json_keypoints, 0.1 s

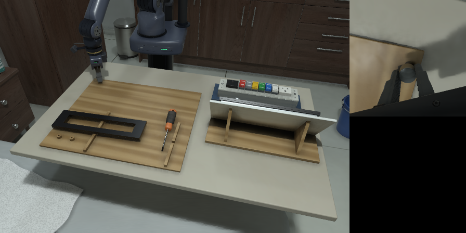R 476 -158 31, 1 0 -100, -92 -40 -1, 27. Base. Camera 1504 320 715, -76 -10 -64, -14 99 0
{"arm": {"points": [475.2, -158.2, 150.8, 497.4, -149.0, 30.9, 454.8, -167.8, 30.6]}, "base": [0.0, 0.0, 0.000]}

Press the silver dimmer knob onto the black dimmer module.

{"arm": {"points": [475.6, -153.8, 198.2, 485.9, -149.9, 78.3, 467.2, -158.1, 78.2]}, "base": [0.2, 0.0, 0.000]}
